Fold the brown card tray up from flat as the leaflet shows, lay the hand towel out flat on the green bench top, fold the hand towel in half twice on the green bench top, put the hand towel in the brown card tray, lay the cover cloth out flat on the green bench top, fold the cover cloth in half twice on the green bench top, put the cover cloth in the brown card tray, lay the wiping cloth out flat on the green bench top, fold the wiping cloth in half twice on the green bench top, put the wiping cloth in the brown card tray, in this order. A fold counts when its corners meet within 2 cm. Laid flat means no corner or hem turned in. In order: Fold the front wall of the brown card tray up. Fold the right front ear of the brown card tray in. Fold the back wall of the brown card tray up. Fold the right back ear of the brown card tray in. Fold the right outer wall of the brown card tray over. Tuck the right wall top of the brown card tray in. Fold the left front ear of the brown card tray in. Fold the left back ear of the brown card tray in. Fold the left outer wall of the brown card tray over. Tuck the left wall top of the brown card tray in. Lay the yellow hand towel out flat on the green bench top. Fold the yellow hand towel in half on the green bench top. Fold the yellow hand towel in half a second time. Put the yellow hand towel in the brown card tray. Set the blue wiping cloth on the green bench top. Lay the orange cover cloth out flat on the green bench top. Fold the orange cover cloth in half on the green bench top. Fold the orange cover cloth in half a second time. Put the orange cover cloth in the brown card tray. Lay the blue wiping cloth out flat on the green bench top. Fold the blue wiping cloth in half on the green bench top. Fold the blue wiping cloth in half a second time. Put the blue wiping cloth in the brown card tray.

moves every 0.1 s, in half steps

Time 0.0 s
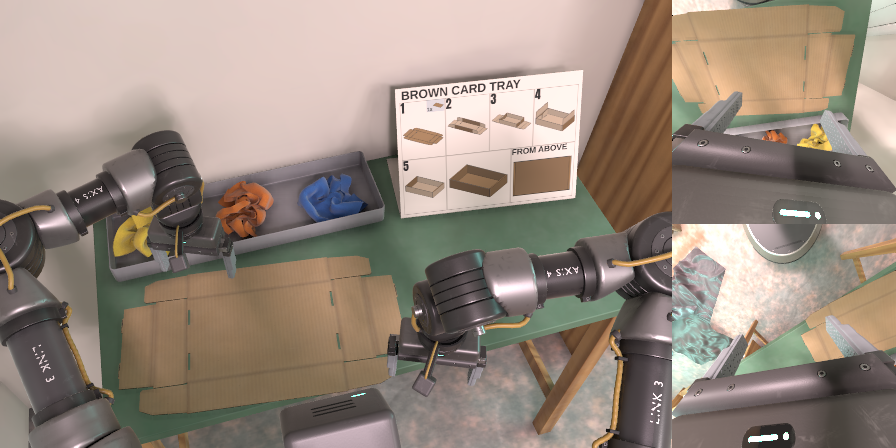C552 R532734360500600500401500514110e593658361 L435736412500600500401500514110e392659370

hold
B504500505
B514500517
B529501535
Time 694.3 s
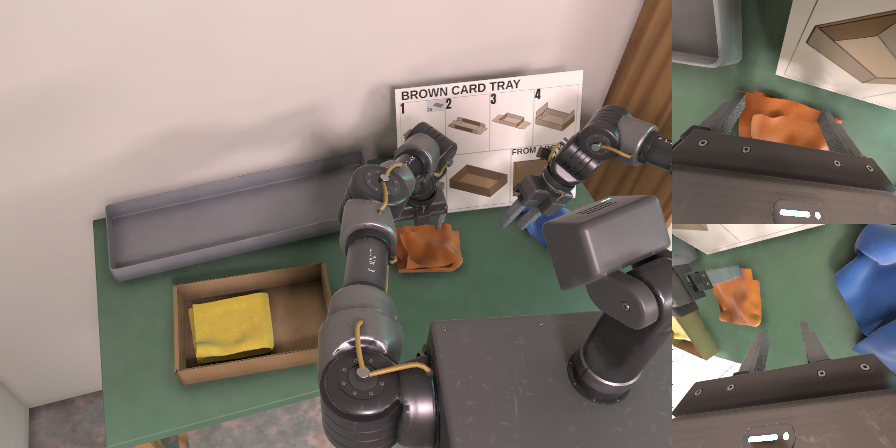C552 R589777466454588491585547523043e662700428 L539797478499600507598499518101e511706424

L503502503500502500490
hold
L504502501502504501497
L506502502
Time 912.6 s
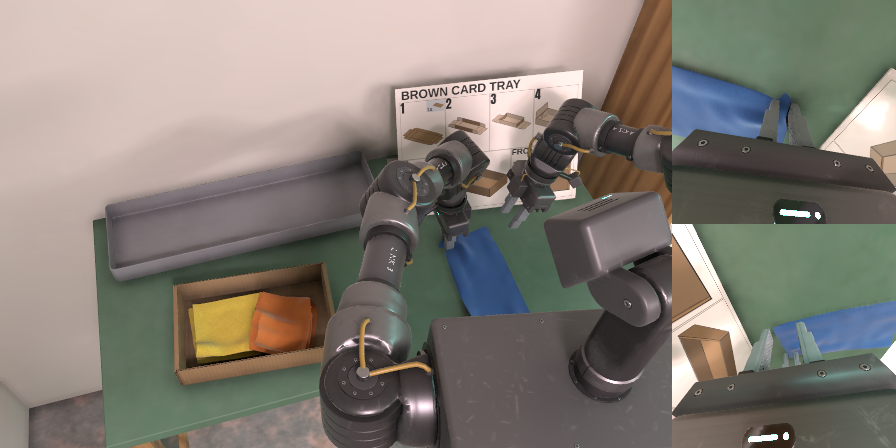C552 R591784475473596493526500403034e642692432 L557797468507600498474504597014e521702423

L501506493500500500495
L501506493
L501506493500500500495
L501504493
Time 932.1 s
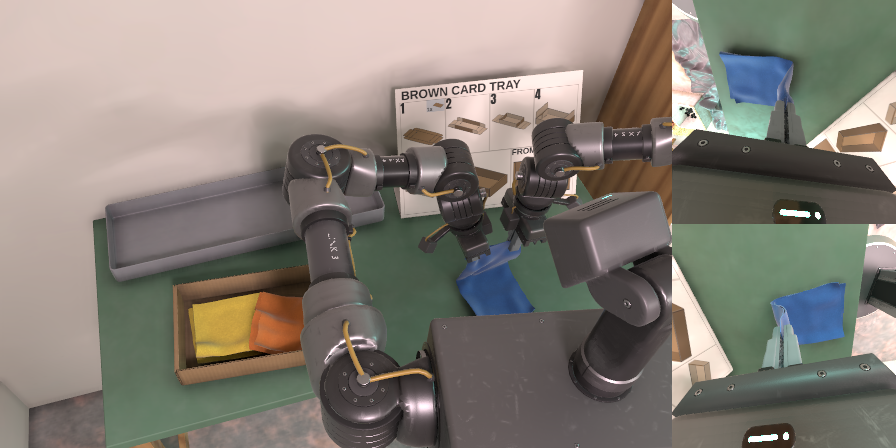C552 R586772448494600502526504403002e644680432 L565771442527596510474497596003e489688424

hold
R510502498 L495504493
R509502492504500498500 L496504489502500504500
R511502488 L500506484
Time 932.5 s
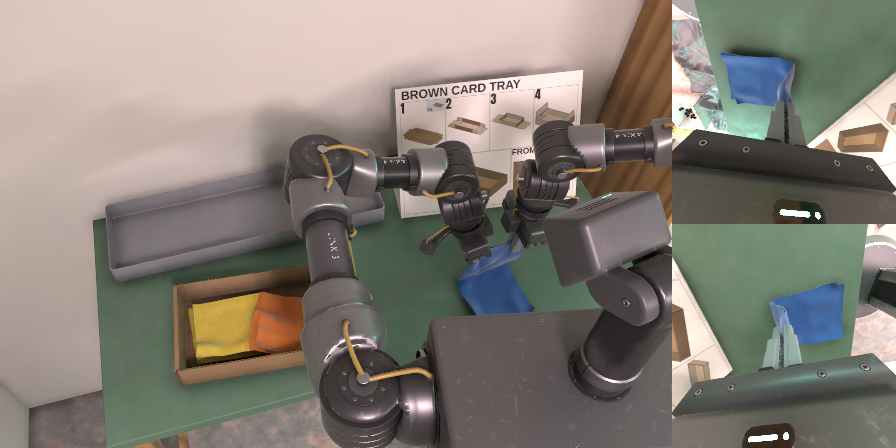C552 R586772446494600504526505404002e644680432 L565771441526596511474496596003e489688424

R513504485506500500500 L503506481505498504500
R513508482506502500500 L506508478505498504500
R511510478506502500500 L505510476507500504500
R510510477508500499500 L507512474507500504500
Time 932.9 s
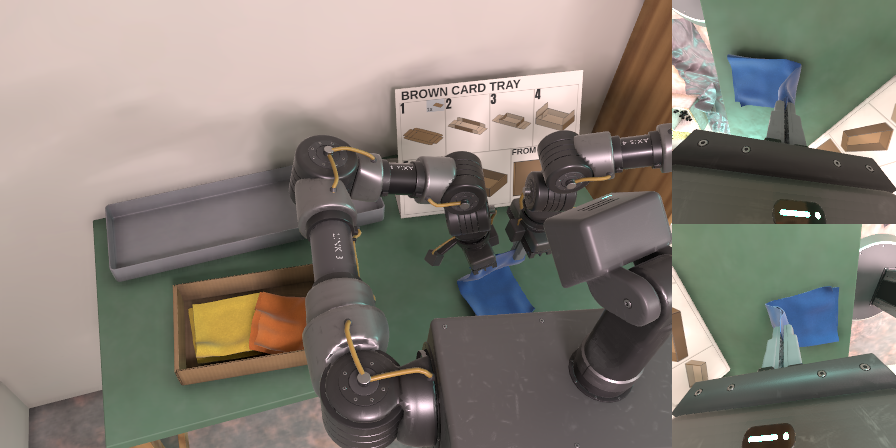C552 R587773442494600508525509404002e647681432 L567773436525596515473491596003e491689425

R510512474510500501500 L507514471507498504500
R509516471510500501500 L507516471509498505500
R511518469509500502500e508508499 L509518471510498504500
R512520471510500504500 L509522471512498505500
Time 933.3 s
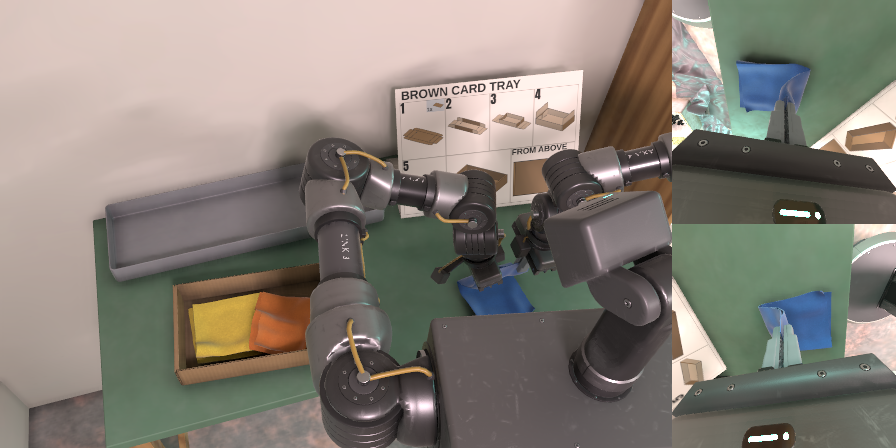C552 R589776437492599515525516405002e649682431 L569776431523595522472485595003e495691425

R512522474511500502500 L509526471510498504500
R511526475511500502500 L508526473510500504500
R510526477510500501500 L507524477510500504500
R509524481509502502500 L506522478510498504500
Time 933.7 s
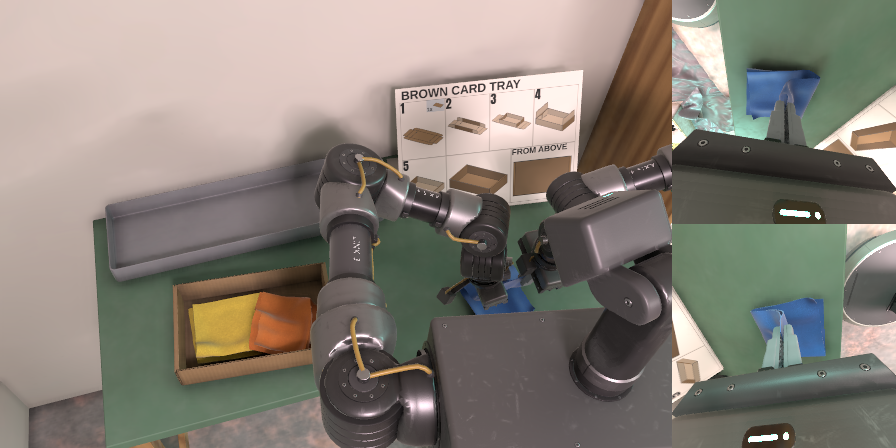C552 R591781432490597522525524406002e650686431 L571781426520594529472478593003e502695425

R506520484507500501500 L506520481509498502500
R506518490507500501500 L505516485
R505518491 L502516489506500502500
R502516491504500501500 L499514492
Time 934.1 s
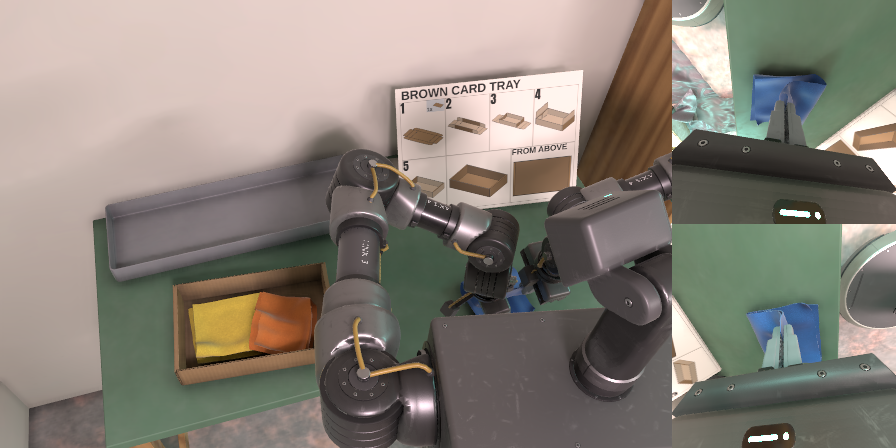C552 R592784430489596526524527407002e650690431 L572784423519592533471473592003e507698425

R502512491504500501500 L499512492504500501500
L500508494
hold
hold
hold
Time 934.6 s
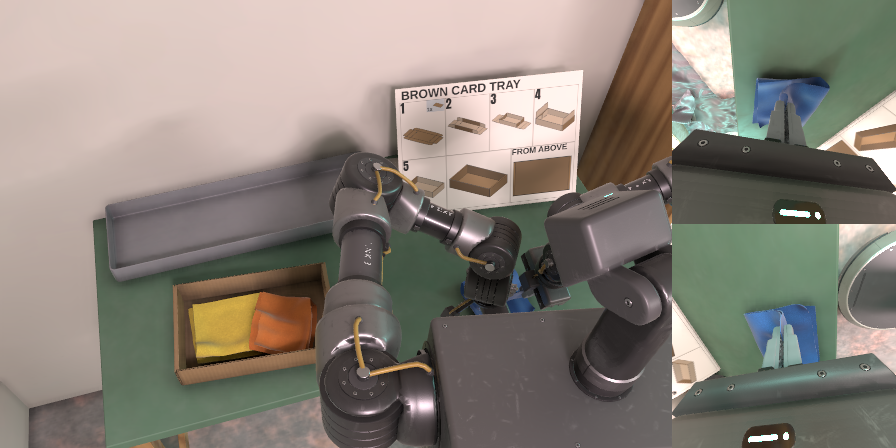C552 R592786429489596527524529407002e650692431 L572786422519592534471472592003e508699425

R503504500 L498502499502498501500
R504508498503500500500 L500504497e516492500
R505510497504502501500 L502508494503500503500
R507510495504502501500 L504508493503500503500e527490500
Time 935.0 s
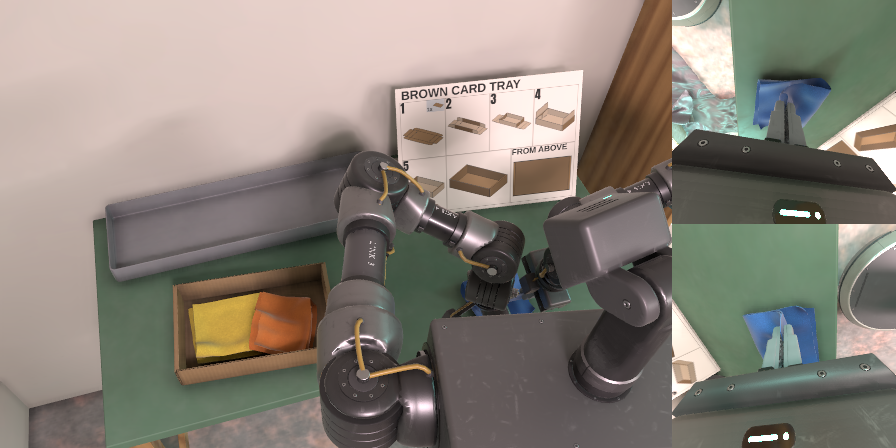C552 R592787428488595529524531408002e650693431 L572787421519592536471470591003e510699425

R510514495506500500500 L505510491506500502500e533490499
R510518495506500500500 L504514493506498502500e534492498
R510520495507500501500 L504516493506498502500
R508522497507500501500 L505516494506500502500
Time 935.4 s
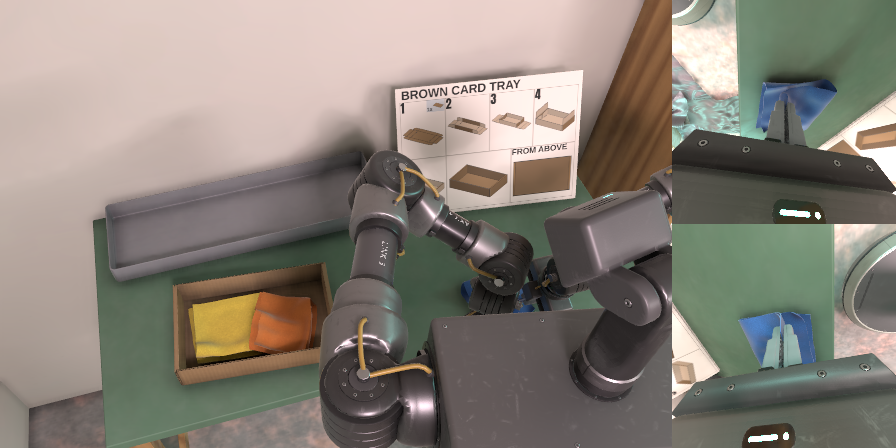C552 R594791427487594532523535409002e651697431 L574790420517590539471466590003e516698424

R510522498507500501500 L505516494506500502500
R510520498 L504514493
R508516497 L504512493503498503500
R505512497 L501510493
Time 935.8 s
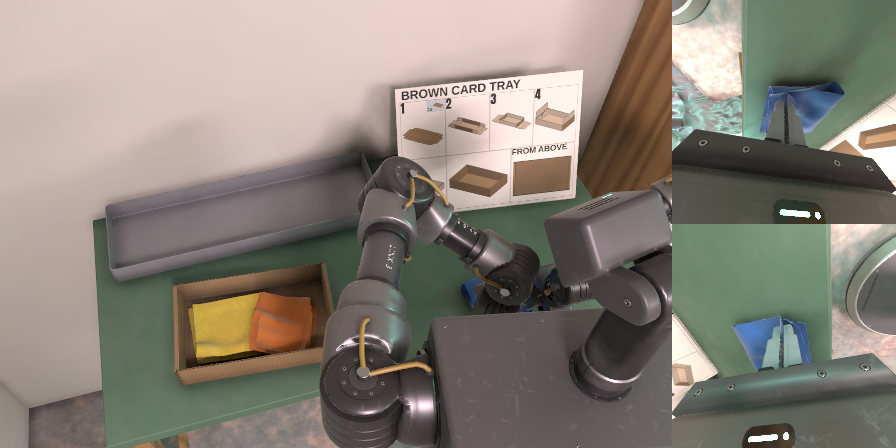C552 R595794426487593535523537410002e652701430 L575792419516589542471464588003e521701423

R504510495 L500508494
R505510494 L500506494500500500500
hold
hold
